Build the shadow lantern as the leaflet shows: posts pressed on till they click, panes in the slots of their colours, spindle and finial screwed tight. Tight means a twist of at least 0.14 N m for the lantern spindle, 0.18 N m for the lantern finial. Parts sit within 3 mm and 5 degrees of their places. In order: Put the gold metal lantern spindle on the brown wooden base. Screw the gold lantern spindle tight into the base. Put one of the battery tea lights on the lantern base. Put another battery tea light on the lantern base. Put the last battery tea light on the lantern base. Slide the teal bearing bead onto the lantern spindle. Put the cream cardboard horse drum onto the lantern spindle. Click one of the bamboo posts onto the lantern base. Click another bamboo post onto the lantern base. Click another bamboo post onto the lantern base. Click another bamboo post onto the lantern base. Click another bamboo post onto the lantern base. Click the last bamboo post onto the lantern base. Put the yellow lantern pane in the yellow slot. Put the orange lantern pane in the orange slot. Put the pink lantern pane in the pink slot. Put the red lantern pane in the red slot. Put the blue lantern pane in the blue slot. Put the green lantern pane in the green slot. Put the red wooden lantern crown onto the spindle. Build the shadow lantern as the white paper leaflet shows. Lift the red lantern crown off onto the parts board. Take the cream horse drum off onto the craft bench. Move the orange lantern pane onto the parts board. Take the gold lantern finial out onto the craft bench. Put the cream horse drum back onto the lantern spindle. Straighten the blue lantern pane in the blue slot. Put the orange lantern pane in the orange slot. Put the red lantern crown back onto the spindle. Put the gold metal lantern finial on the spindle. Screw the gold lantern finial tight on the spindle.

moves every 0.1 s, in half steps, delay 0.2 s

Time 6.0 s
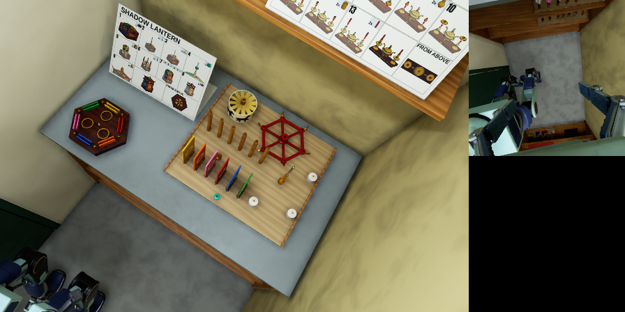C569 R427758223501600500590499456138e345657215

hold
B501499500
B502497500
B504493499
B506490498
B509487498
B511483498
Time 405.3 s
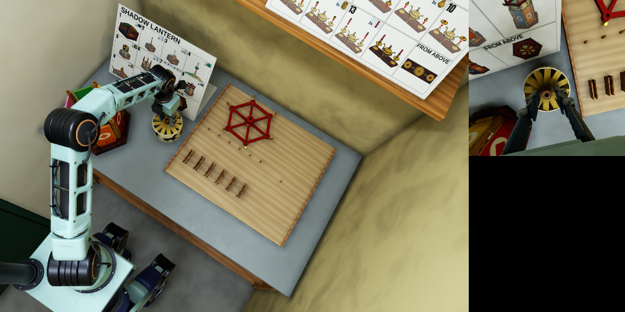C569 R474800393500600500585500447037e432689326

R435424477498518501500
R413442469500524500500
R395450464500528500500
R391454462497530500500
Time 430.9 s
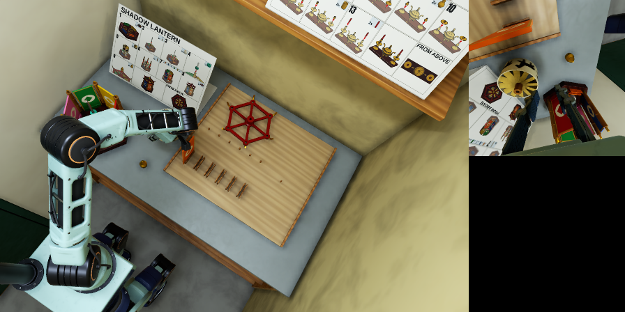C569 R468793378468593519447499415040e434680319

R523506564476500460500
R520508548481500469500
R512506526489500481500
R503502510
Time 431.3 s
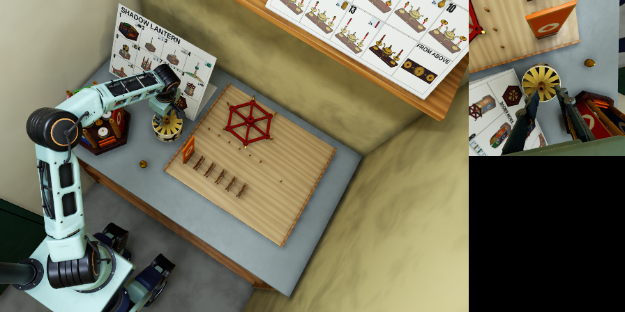C569 R473794392496600501447499415040e422693330

R502500499502500499500
hold
hold
hold
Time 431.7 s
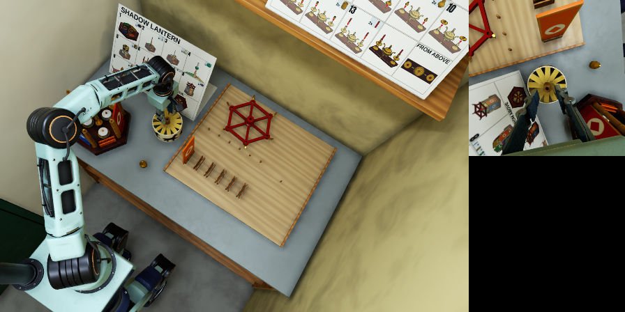C569 R474795393500600500447500415040e421695331

hold
R500520500
R500542497
R502552499
R502544499
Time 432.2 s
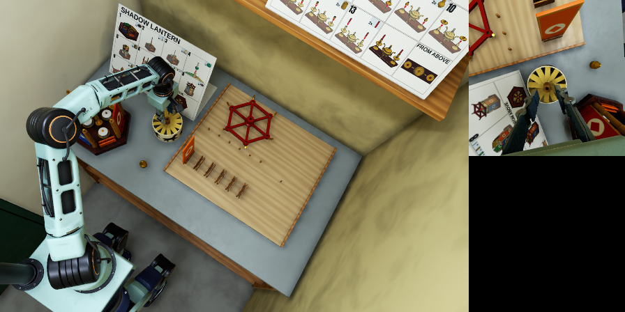C569 R474798393500600500447500415040e421696332

R502526499
hold
R500500500
R500500500500500500460
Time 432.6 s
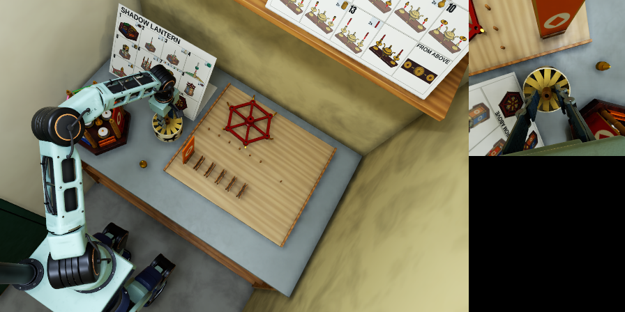C569 R474805393500600500447500415040e421699334

R500500500
hold
hold
hold
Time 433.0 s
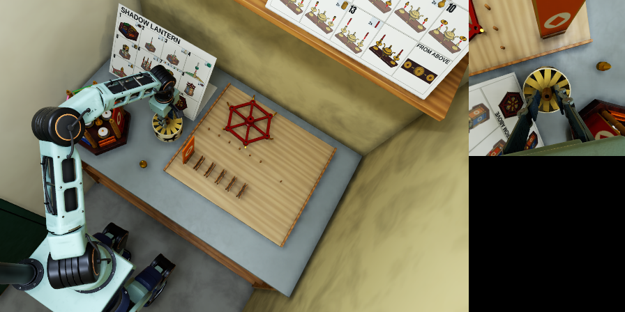C569 R474805393500600500447500415024e421699334

hold
hold
hold
R500468500
R500432500
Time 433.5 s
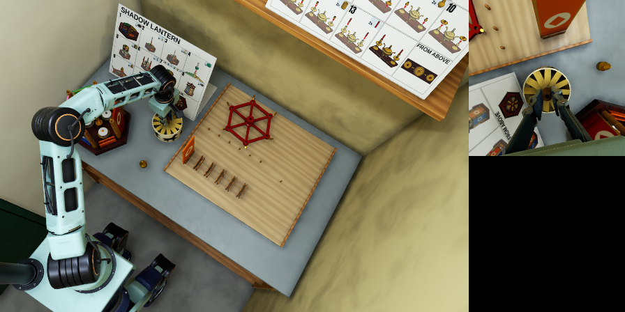C569 R474805393500600500447500415021e421699334

R500398500e492462472
R497384500e492460470
R490378501e494460468
R483384502e495466470
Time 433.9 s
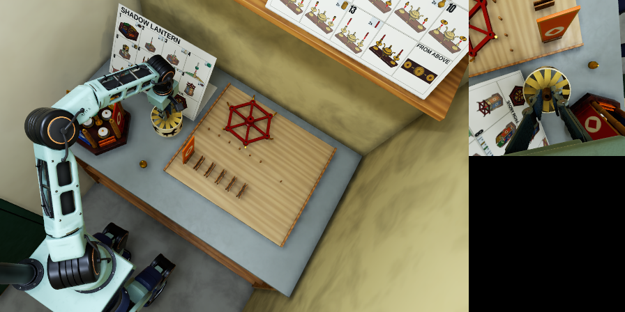C569 R474785393500600500447500415021e420690328

R466398500e487468469
R446412499e478470469
R425424498500500500500e467472465
R409436499
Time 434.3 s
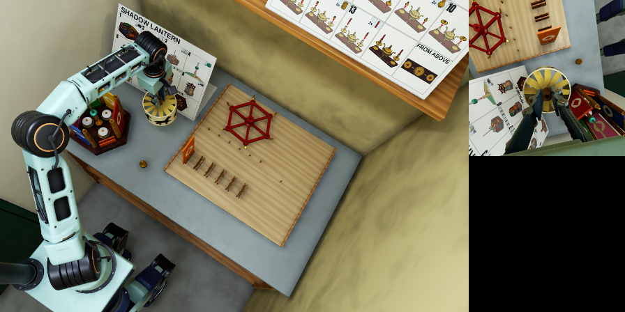C569 R467762393500600500447500415021e417683321

R395448498
R382456498
R372458499
R375460499
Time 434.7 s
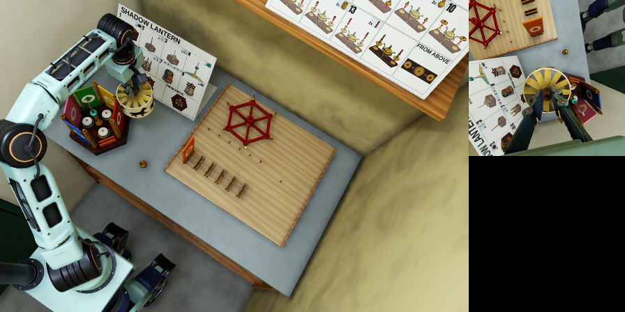C569 R443749392500600501447501415021e407677312

R377460498
R381464497e459500480
R411494497
R442530500
